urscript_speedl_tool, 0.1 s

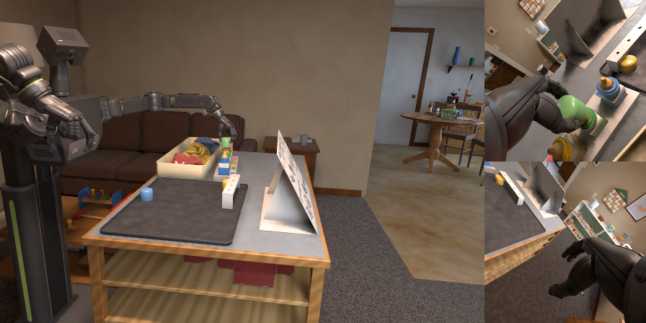R -376 188 729, 0 100 0, 98 0 18, 56, tips 13 5 105, 20 74 105, 5 74 105, -9 34 55, -18 33 50. L -63 347 1587, -1 100 -3, -95 0 32, 41, tips 13 -11 105, 21 -65 106, 6 -65 105, -8 -34 48, -18 -34 43. Base. Camera 521, 1 27 96, 100 -4 0

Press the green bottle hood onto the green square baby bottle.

speedl(in_tool([0.000, 0.000, 0.000, 0.00, 0.00, 0.00]), a=5) # right
rq_move(77) # right
set_thumb([0.000, 0.000, 0.000]) # right
set_index([0.000, 0.000, 0.000]) # right
set_middle([0.000, 0.000, 0.000]) # right
set_ring([0.000, 0.000, 0.000]) # right
set_little([0.000, 0.000, 0.000]) # right
speedl(in_tool([-0.028, -0.002, 0.066, -0.01, 0.50, -0.04]), a=5) # left
rq_move(172) # left
set_thumb([0.000, 0.000, 0.000]) # left
set_index([0.000, 0.000, 0.000]) # left
set_middle([0.000, 0.000, 0.000]) # left
set_ring([0.000, 0.000, 0.000]) # left
set_little([0.000, 0.000, 0.000]) # left
set_base([0.000, 0.000, 0.00])
